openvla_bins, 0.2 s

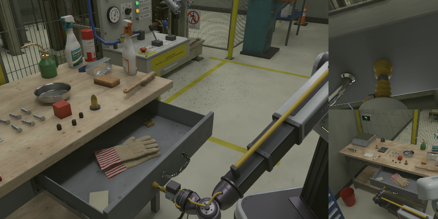R -32 244 902, -83 -27 48, -55 41 -72, 0. Camera 1448, 0 -87 -49

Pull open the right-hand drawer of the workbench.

140 133 120 129 130 131 0
